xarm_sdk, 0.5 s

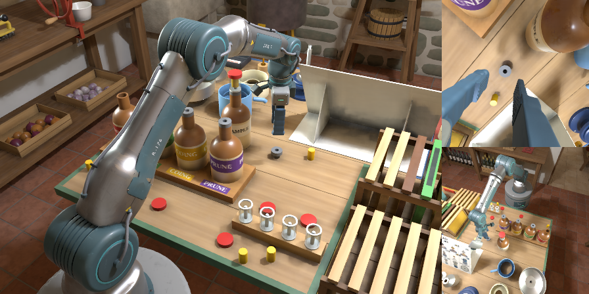R 628 -356 128, 10 1 -99, 99 3 10, 48. Base. Camera -410 -293 829, 79 9 -61, 8 -100 -4
arm.set_servo_cartesian([628.2, -356.3, 127.5, 174.1, -0.4, 91.7])
arm.set_gripper_position(451)
base.move(0.0, 0.0, 0.0)

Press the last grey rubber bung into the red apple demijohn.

arm.set_servo_cartesian([627.4, -356.3, 66.4, 173.9, -0.1, 91.6])
base.move(0.0, -0.3, 0.0)
